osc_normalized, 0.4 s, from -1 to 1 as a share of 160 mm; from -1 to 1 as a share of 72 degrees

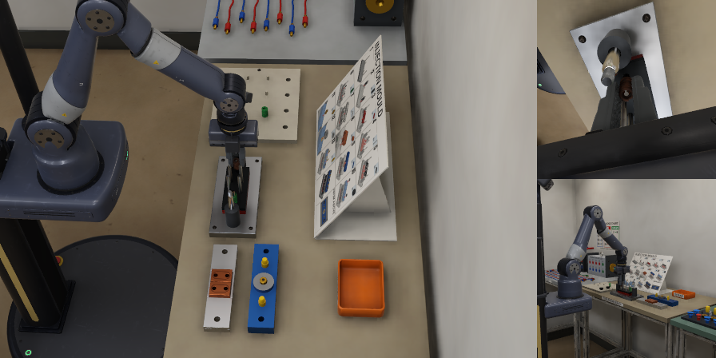R 468 28 85, 0 -1 -100, 100 2 0, 16. Base. Camera 698 -1220 1523, -8 64 -77, 100 8 -4

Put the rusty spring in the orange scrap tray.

[0.017, -0.021, 0.464, -0.007, -0.022, -0.021, 0.84, 0.000, 0.000, 0.000]
